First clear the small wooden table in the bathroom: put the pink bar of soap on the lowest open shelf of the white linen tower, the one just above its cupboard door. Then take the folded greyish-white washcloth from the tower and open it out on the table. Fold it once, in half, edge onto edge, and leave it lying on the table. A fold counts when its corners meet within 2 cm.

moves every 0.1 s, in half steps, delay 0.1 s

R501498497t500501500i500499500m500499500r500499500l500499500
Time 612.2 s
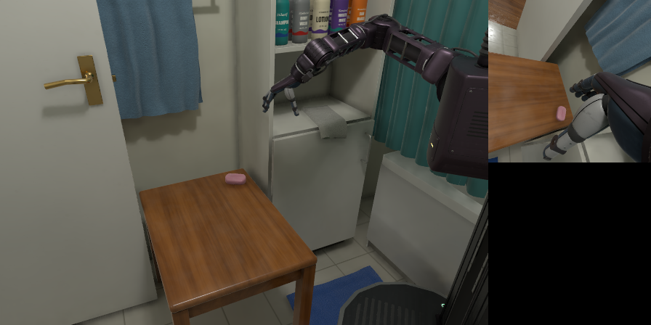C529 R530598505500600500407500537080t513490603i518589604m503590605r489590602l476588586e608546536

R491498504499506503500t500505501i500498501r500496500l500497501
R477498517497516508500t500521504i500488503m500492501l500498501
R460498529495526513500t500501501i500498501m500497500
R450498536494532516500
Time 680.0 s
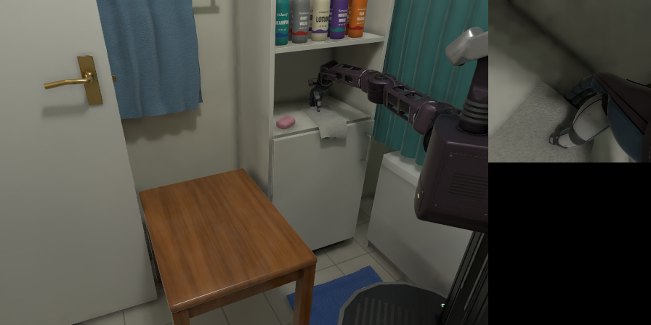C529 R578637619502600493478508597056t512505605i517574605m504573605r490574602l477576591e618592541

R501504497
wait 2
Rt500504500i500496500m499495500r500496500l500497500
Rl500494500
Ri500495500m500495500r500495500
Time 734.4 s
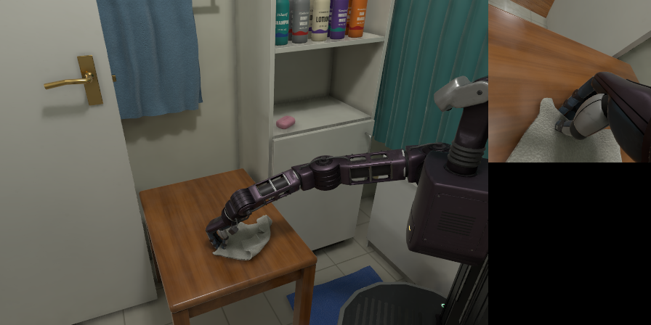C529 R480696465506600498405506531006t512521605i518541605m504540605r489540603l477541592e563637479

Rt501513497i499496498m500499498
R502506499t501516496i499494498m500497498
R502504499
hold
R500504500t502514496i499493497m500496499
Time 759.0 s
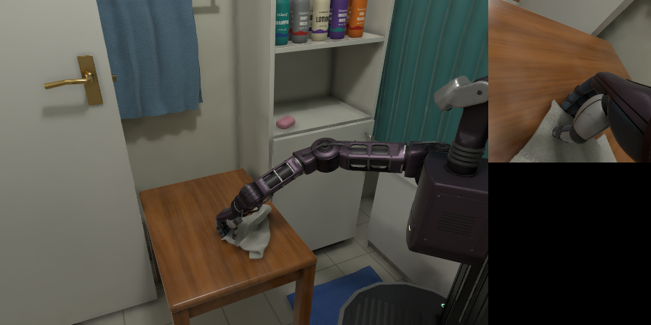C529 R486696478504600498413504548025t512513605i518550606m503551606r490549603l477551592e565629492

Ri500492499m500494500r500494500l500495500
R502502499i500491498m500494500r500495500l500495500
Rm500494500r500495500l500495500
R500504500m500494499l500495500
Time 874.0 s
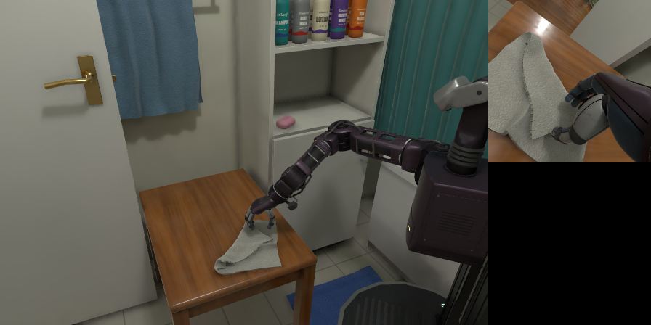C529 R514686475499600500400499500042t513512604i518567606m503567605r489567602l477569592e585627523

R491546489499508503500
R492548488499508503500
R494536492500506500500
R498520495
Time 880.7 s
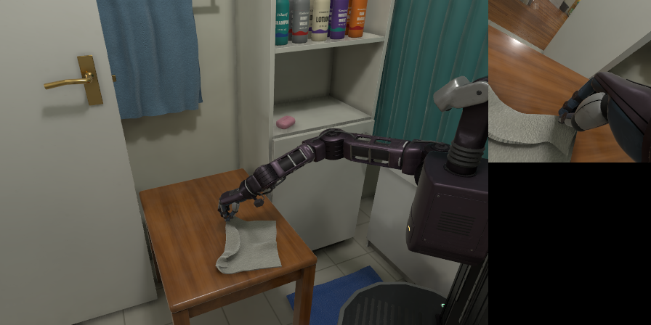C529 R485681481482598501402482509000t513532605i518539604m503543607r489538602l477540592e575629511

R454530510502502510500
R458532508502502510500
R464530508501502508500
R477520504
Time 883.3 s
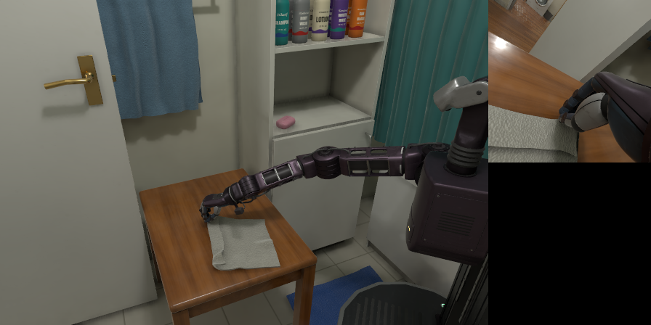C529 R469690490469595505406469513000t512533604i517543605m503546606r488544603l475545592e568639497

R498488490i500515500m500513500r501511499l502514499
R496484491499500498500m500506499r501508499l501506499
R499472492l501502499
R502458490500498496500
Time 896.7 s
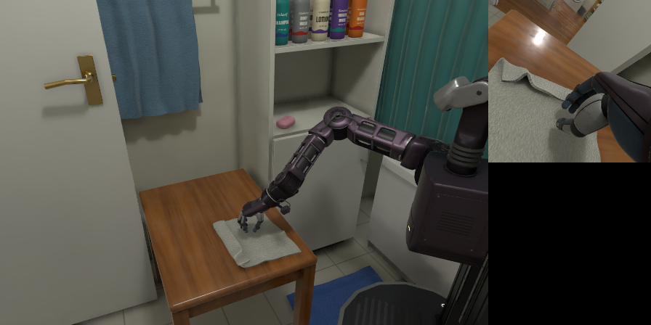C529 R505688474490599498401489494015t513526604i518552605m503554605r490553602l477555592e578612514

R457512497500464504500e484508479
R462510498502466504500
R468506497502472505500
R472500497501480506500e487508482
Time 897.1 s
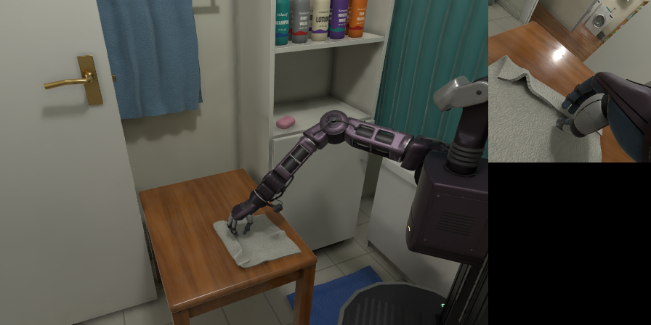C529 R497691474489599495405488470014t513526604i518552605m503553605r490553602l477555592e574614510

R482500499500486504500e505542515
Re510538522
hold
hold
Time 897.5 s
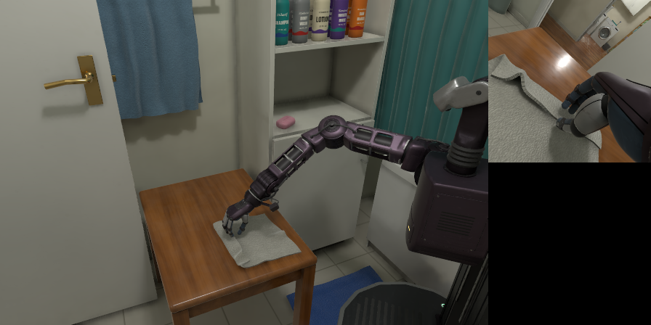C529 R494691474487599494408485463014t513526604i518552605m503553605r490553602l477555592e573618509

hold
R502502499
R502518499
R503534501
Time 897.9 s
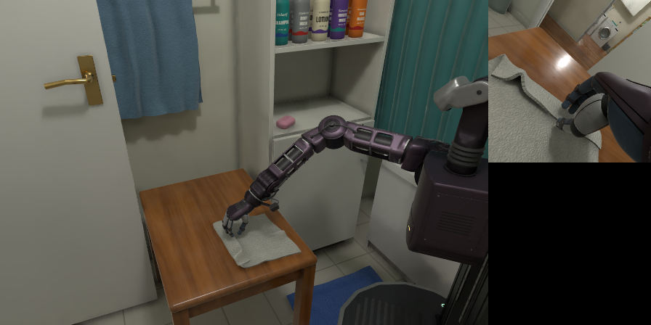C529 R494691474486599494409485462014t513526604i518552605m503553605r490553602l477555592e573618509

R502530499
R500514500
R502506499
R502504499
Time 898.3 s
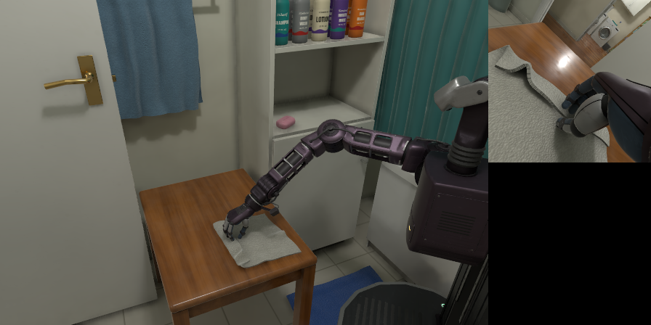C529 R494695474486599494409485462014t513526604i518552605m503553605r490553602l477555592e573621509

R502502499502500499500
hold
hold
Rt500493500i500507500m500506500r500506500l500507500
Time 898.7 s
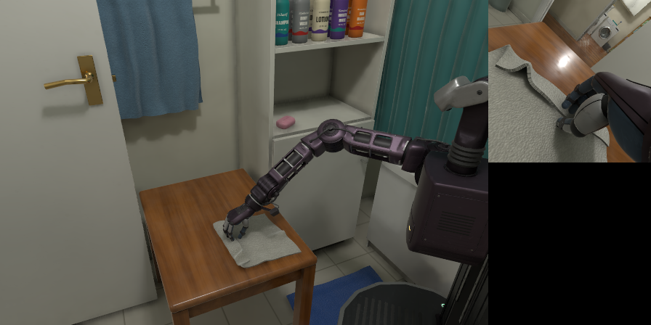C529 R494695474486599495409485462014t513526604i518553605m503553605r490553602l477555592e573621509

R497502499t500479500i500521499m500517500r500516500l499517500
R495502498501502497500t500473499i499527498m500525499r500515500l500516500
R494502496t500473499i499523498m500524499r500512500l501510500
R496504495501500497500t500476498i500507500m501519499r500508500
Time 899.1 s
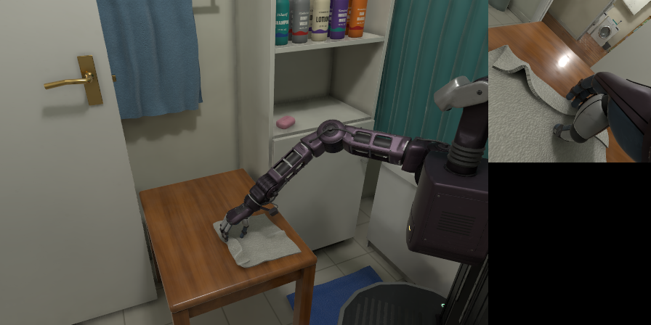C529 R493695474487599495408486463045t513513604i517575604m503568604r490568602l476571592e573621508

R495504494501498497500t500482498i501496502m501516500r500507500l500503499
R495506494502500495500t500494499i501495501m500505501r500499500l500500499
R496502495t501509502i500494501m500491502r500496500l500498499
R496502495501500497500t501517502i500494500m500488501l500499499
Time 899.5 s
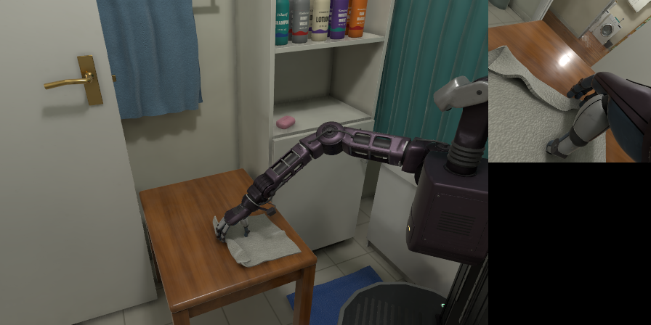C529 R492695473489599496408488463071t512495603i518576605m504583604r490573602l477571593e572622507

R494500496t501520501i500494500m500490500l499501499
R491502495501500497500l499502498
R492502497t501512499i500495500m500495500r500497500l499500498
R493500494501500497500t500507499i500495500m500494500r500494500l500496498
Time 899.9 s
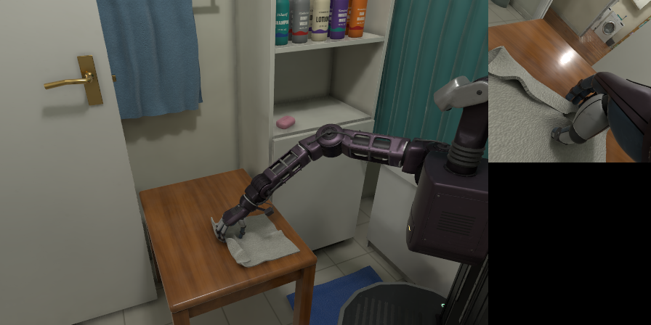C529 R491695473491600496408490463045t513512604i518569605m504571605r490570602l477569593e571624506

R494500496t500503500r500493500l500495499
R494500496i500497500m500495500r500493500l500495500
Rr500495500l500496500
R498500496t500501500l500497500
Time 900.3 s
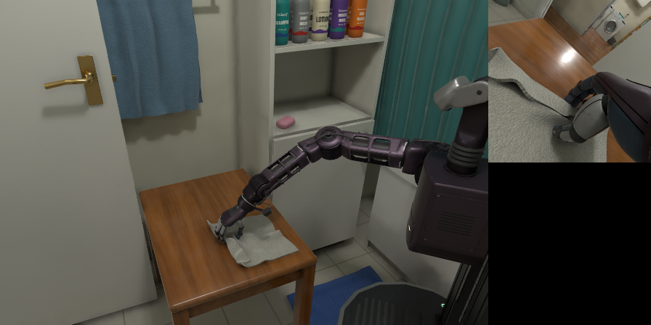C529 R490695473492600497408491463037t513514604i518564605m504565605r490562602l477563591e571625505

R499502498m500498500r500498500l500497500
Rr500498500
Rt500501500
hold
hold
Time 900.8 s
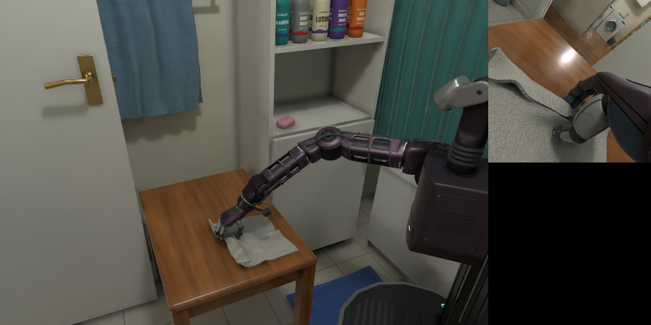C529 R489695472492600497408491463037t513514604i518564605m504563605r490558602l477560591e570626505

R499502498502500499500t500499501i500502501m500502501r500502500l500502501
R498502496t500490501i500511502m500512502r500514502l499511500
R496502495t500480500i500519500m500522501r500522502l499520498
R497502499t500478498i500520498m500522499r500526499l500521495
Rt500480496i500514497m500515498l501514495
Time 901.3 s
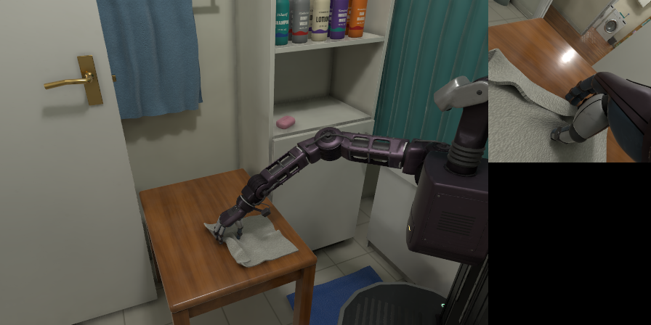C529 R489695472492600497408492463064t513502606i518579607m504579607r490576605l476576591e570626503

Rt500485495r500510498l501508496
R500502500t501489496
hold
hold
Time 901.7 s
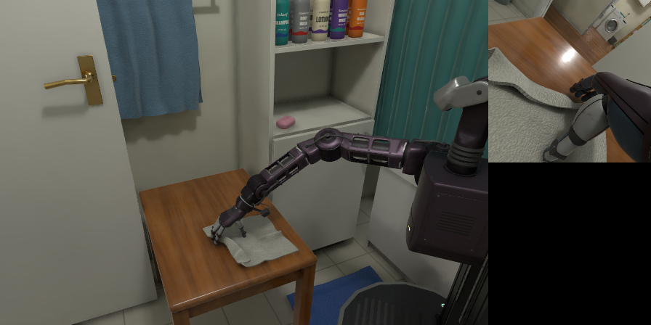C529 R489696472493600497408492463080t513486602i518589604m504590605r490589602l477587586e570626504

Rt500499499e514536516
Rt500501500e515552518
Rt501504502
Rt501505502
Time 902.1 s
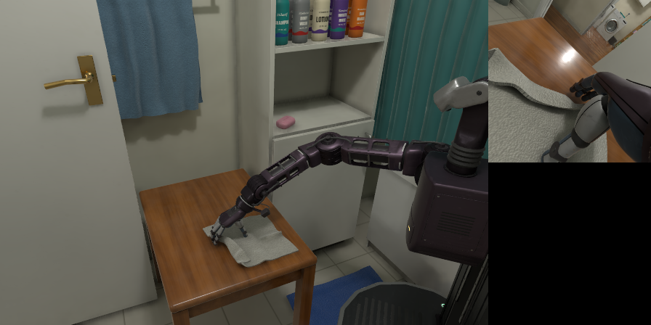C529 R489696472493600497408492463080t513484600i518589604m504590605r490590602l477588586e572632506

Rt501505502
Rt500505502
Rt499504501
Rt498504501
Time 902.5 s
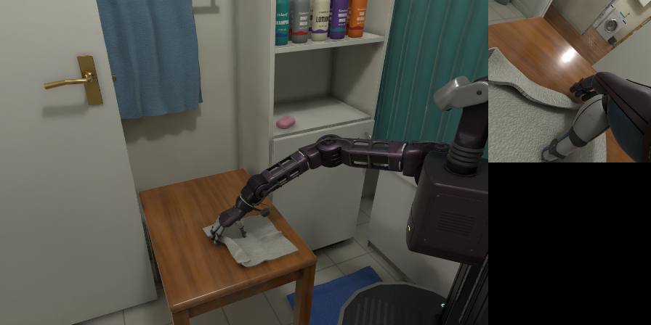C529 R488695472493600497408492463080t514487602i518589604m504590605r490590602l477588586e572633506

Rt498504501
Rt499504501
Rt499504501
Rt499505501
hold
Rt500504501
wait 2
Rt500503500
Rt500502499
hold
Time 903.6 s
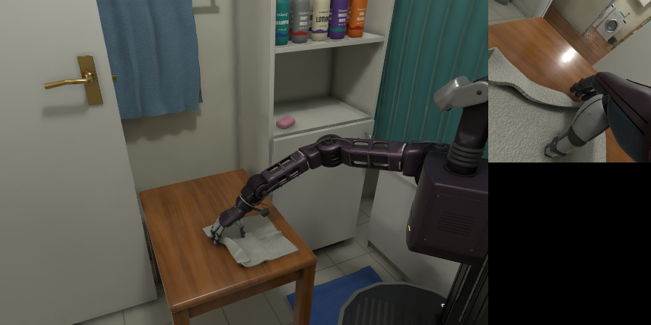C529 R488695472493600497408492463080t512493603i518589604m504590605r490590602l477588586e572633506

Rt501501500
hold
hold
hold
hold
hold
hold
hold
Rt502500500
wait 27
R504482494498500505500
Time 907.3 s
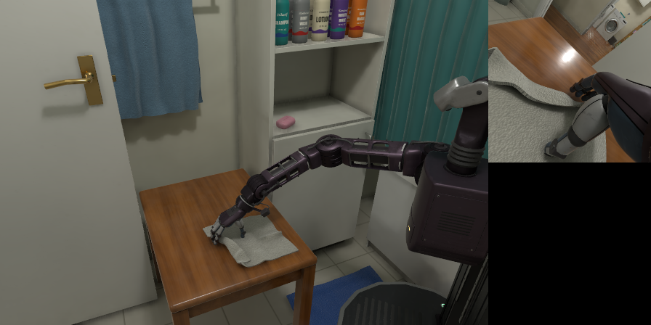C529 R488695472493600497408492463080t513493603i518589604m504590605r490590602l477588586e572633506

R509466487494502511500
R516466473492500517500t501499500
R520480458493498519500t499497500
R521490449493496519500
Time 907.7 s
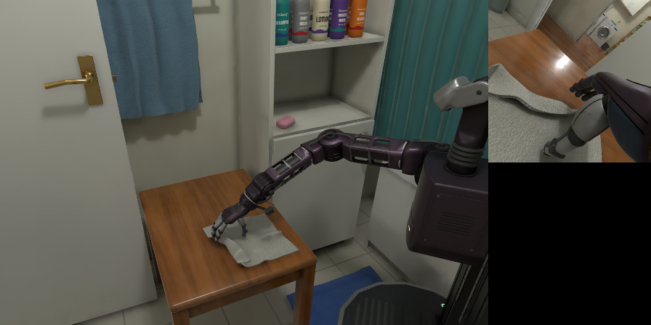C529 R491690467483598493409482463080t514491603i518589604m504590605r490590602l477588586e574629510

R519494450492496517500
R512500457493494514500
R506504464494494511500
R501510469496492511500
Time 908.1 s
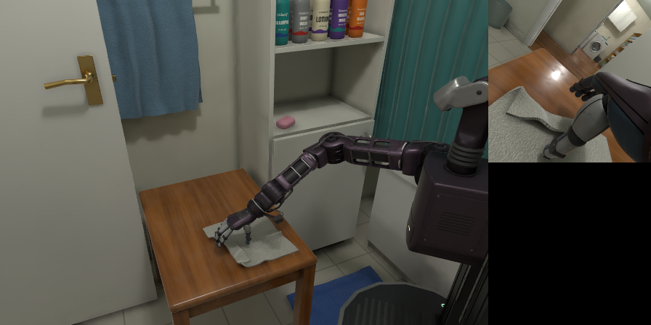C529 R493690459473596488413471461080t513490603i518589604m504590605r490590602l477588586e576635511

R500512471495492509500
R493508475496494506500
R487502475498496505500
R480500476
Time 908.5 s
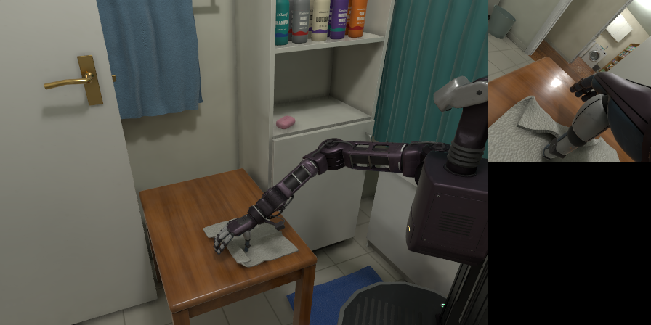C529 R492691454470594485416466458080t513490603i518589604m504590605r490590602l477588586e576638510

R478498479499498503500
R478494481499498503500
R481492482499498503500
R482486480498500505500
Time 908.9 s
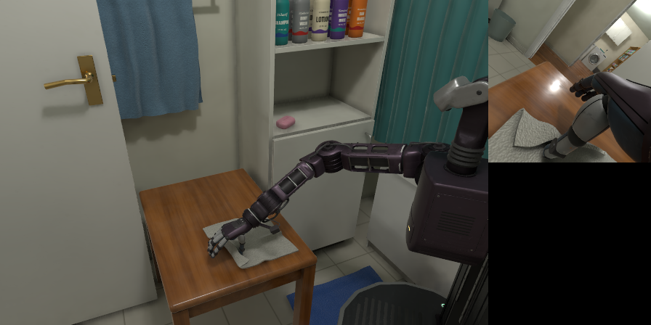C529 R488691450469593483417464457080t513490603i518589604m504590605r490590602l477588586e572638505

R482482480
R482480480497500503500
R481480478497500503500
R478486475498500505500
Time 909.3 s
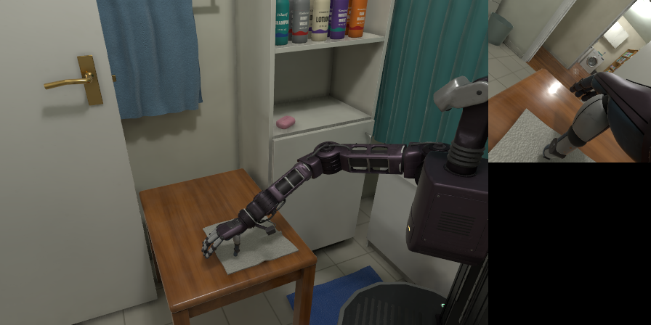C529 R484688446466592482418462458080t513490603i518589604m504590605r490590602l477588586e570637501

R473494475
R471500476498500505500
R474502477497500508500
R484504485
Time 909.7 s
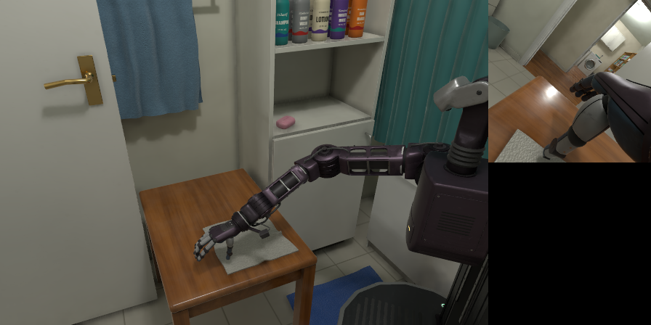C529 R478687442463591480419458458080t513490603i518589604m504590605r490590602l477588586e567636495

hold
hold
R500498500
hold
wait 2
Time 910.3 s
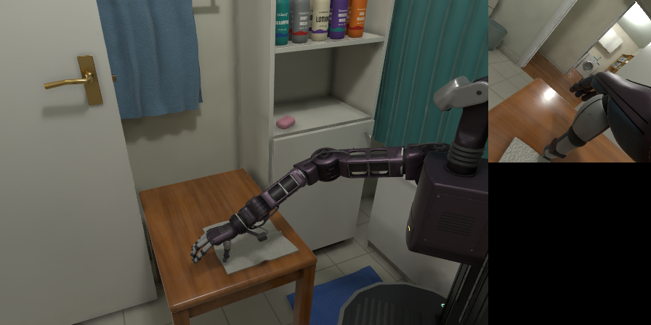C529 R477687440462590480420457458080t513490603i518589604m504590605r490590602l477588586e566638492

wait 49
R507476506500506500500t499514501i500489501m500491500r500492500l500494503
R516456515500512496500t499518501i500484501m500487500r500488500l500491505
R532456538501528488500t500516501i500486500m500487500r500489500
R550470558503542481500t500507500i500488500m500488500r500489500l500493503
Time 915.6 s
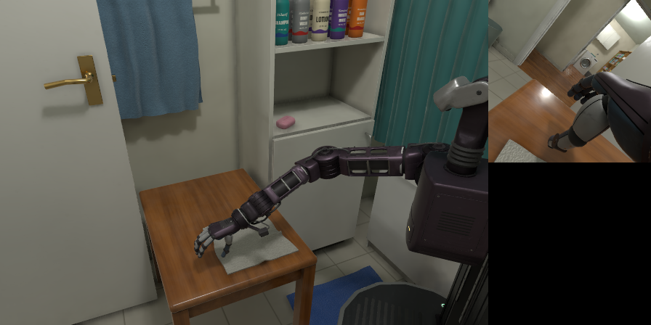C529 R479682443462591482417458463061t512504604i518576605m504580605r490580602l477581589e568638495

R562480575502552479500t500506500i500494500m500489500r500489500l500491502
R565484580504556479500i500495500m500495500r500495500l500492501
R565488580503556477500t500501500i500499500m499500500r500495500l500494500
R564490579503556477500t500505500i500497500m499500500
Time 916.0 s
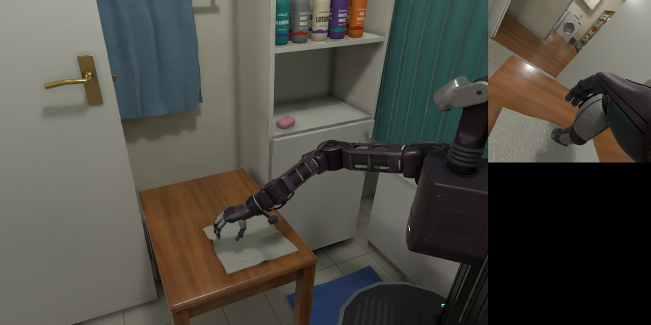C529 R491678458471596495404471495045t512511604i518567605m504569605r490570603l477570592e574638507

R556496576502554479500t500501500i500499500m500497500e515476528
R548504573500550480500t500504500i500498500m500498500e511464524
R538514570497548484500t500499500i500501500m500498500e509460520
R534522570493548485500e507456516
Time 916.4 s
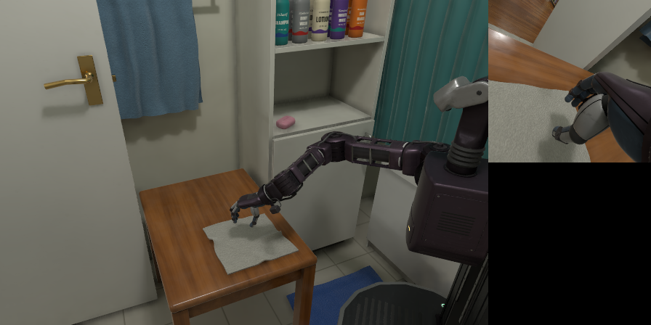C529 R502678473484599503406484529040t513513604i518566605m503567605r490567603l477569592e578633514

R532524571492548488500e509462516
R532522571492548488500e508462514
R531522569494548487500e507464510
R532522571494548487500
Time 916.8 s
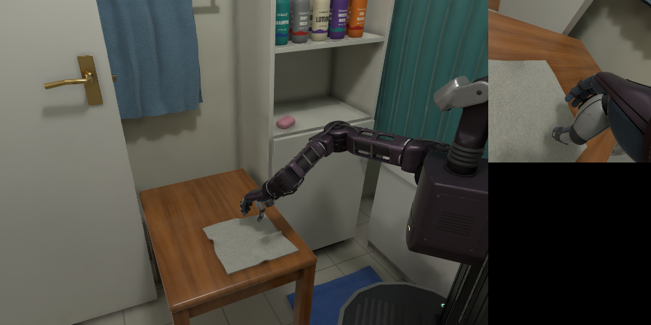C529 R508683487492600501419493559042t512512604i518567605m503567605r490567603l477569592e580626518

R531520569493546490500
R529522564493542490500
R524518553496536491500
R519514542497528493500
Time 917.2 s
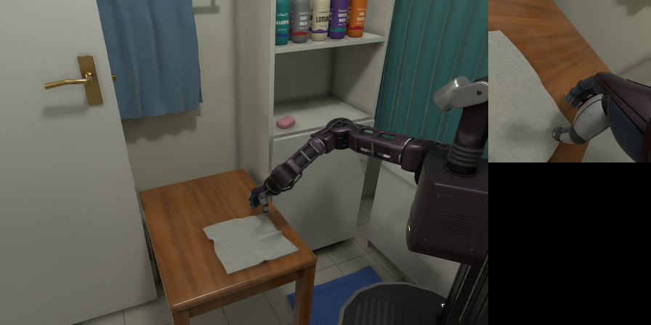C529 R514687501499600497441502581042t512512604i518567605m503567605r490567603l477569592e582624521

R512508526498518496500
hold
hold
hold
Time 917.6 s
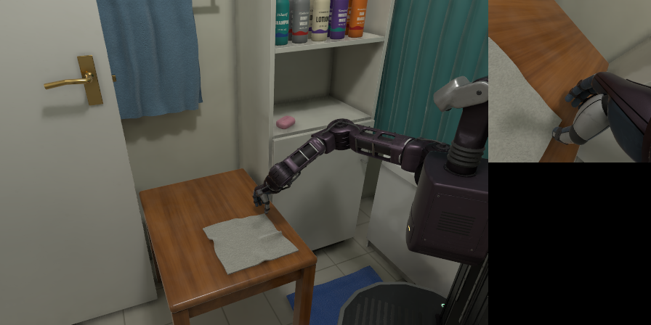C529 R516689505502600496450504587042t512512604i518567605m503567605r490567603l477569592e584626522

hold
R498508496500496500500e497494497
R497518497502492499500e496492495
R497524497502492499500e492494493
R497524497502492499500e492502493
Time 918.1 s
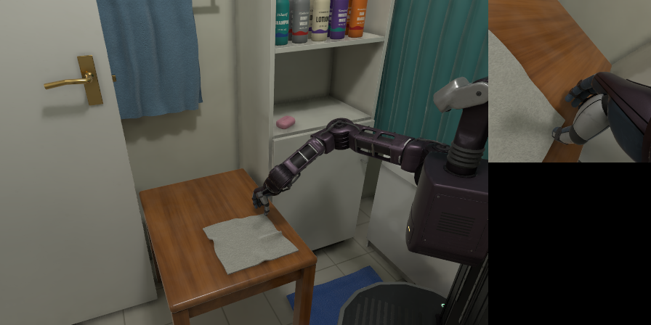C529 R516691505502600497447504585042t512512604i518567605m503567605r490567603l477569592e583625521

R498516496e496500495
Re497500497
R499498498
hold
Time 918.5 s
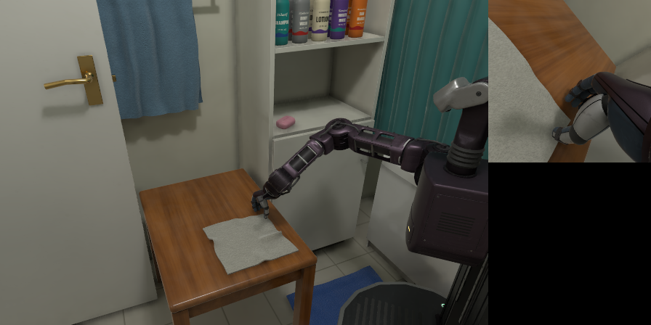C529 R515694505502600497445504583042t512512604i518567605m503567605r490567603l477569592e582625520

hold
R502502499
R502512499499502503500
R500516500
R500512500
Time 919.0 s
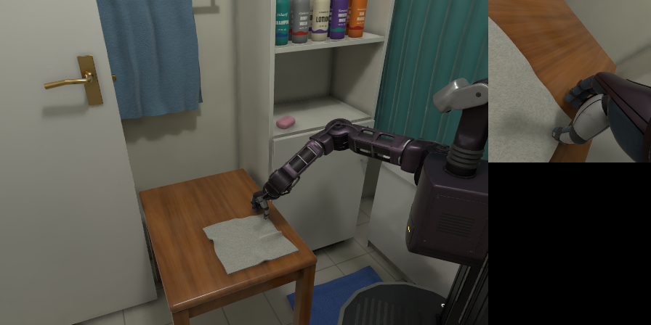C529 R515695505502600497445504584042t512512604i518567605m503567605r490567603l477569592e582625520

hold
R502504499
hold
hold
Rt501501501m501500501
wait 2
R501506497t500505500i500495500m500495500r500495500l500495500
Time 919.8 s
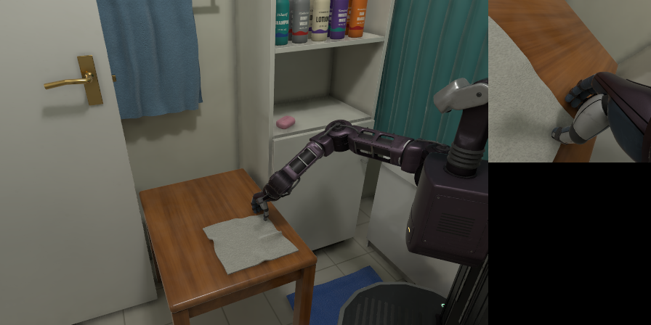C529 R515696505501600496446504584042t513512605i518567605m504566605r490567603l477569592e582626520

hold
R501504497i500495501m500495500r500494500l500495500
Rt500505500i500495500m500495500r500494500l500495500
Rt501506500i500495500m500495500r500494500l500495500
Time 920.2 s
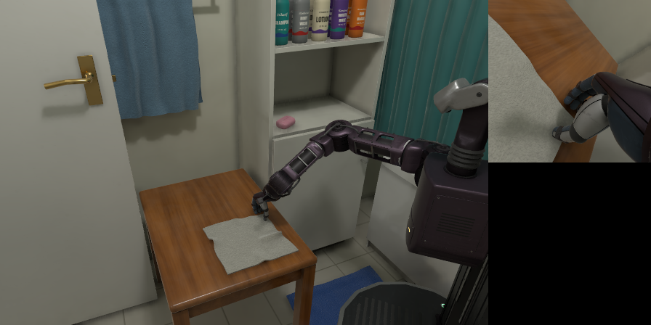C529 R515696505501600496446504584035t512513605i518561606m504561605r490560603l477562592e582626520

Ri500494500m500495500r500494500l500495500
Rt501506500i500495500m500495500r500494500l500495500
Rt501507500i500494500m500495500r500494499l500495500
Rt501508500i500494500m500495500r500494499l500495500
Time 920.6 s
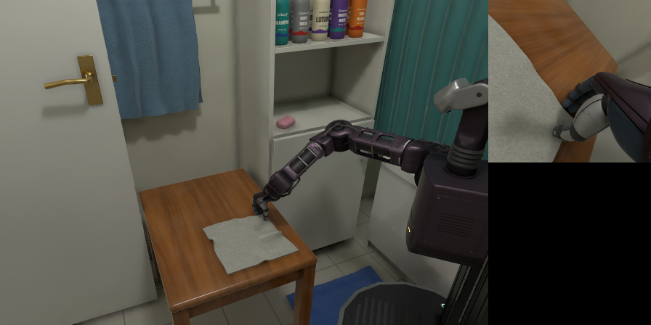C529 R515696505501600496446504584027t512515605i518554606m504554605r490552602l476556592e582626520

Rt501509499i500494500m500495500r500494500l500495500
Rt500505499i500494500m500495500l500495500
Ri500493499m500494499r500495500l501495500
R500504500i500492499m500494499r500494500l501495500
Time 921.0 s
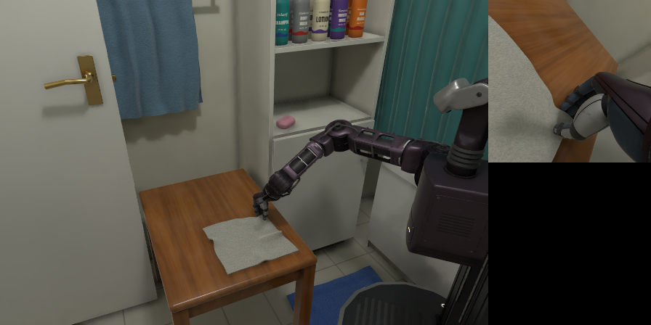C529 R515696505501600496446504584020t512517605i518550606m504550606r490547602l476550592e582626520

Ri500492499m500494500r500494500l500495500
Ri499492498m500494499r500494500l500495500
Ri499492498m500493499l500495500
Ri499497499m500494500l500495500
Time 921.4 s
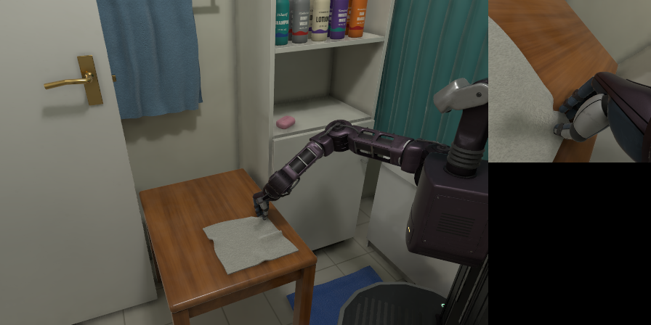C529 R515696505501600496446504584014t512517605i518544606m503543606r489540603l477544592e582626520

Rt501508499i500497499m500499499
Rt501514498i499495498m500498498
Rt501518497i499492497m500497498
R502504499t501517496i499492497m500496498
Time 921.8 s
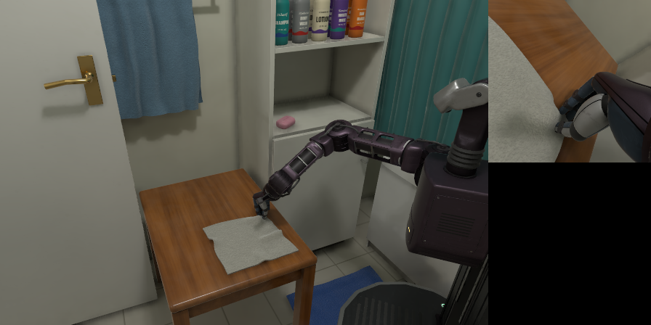C529 R515696505501600496446504584008t513521605i517540605m503542606r490538603l476540592e582626520

Rt501516496
Ri500496498m501494497
hold
Ri500498499
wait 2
R501490497e497482499
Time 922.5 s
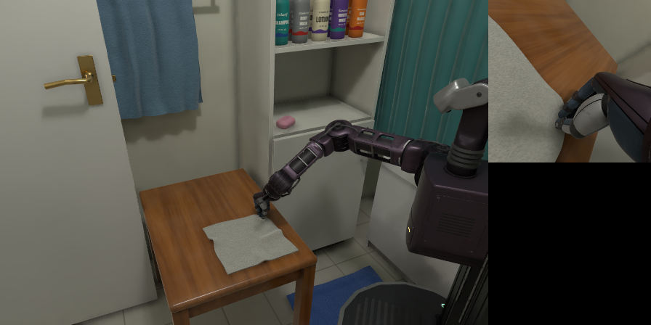C529 R515696505501600496446504584002t514524604i517535602m503543606r490538603l477540592e582626520

R503480497502500499500
R505470496504500498500m501493497e494454492
R507466492e493452490
R510460484503500501500e495446489
